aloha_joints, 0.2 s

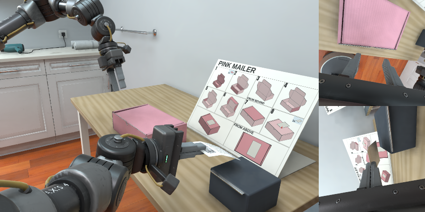R joints 85 56 -109 116 18 -48 -7, 673 -278 137, 97 18 -18, -17 -3 -98, 0. L joints 123 28 -113 99 -54 26 4, 572 128 192, 15 -36 -92, 23 -89 39, 52. Torso joints 603. Base. Camera 409 -725 425, 33 88 -34, 94 -35 0
[2.155, 0.493, -1.975, 1.727, -0.937, 0.445, 0.072, 0.47, 1.487, 0.983, -1.895, 2.024, 0.306, -0.846, -0.117, 0.00, 0.603, 0.000, 0.000, 0.000]

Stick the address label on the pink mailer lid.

[2.166, 0.436, -2.014, 1.677, -0.943, 0.433, 0.056, 0.47, 1.455, 0.922, -1.886, 2.062, 0.377, -0.931, -0.188, 0.00, 0.606, 0.000, 0.000, 0.000]
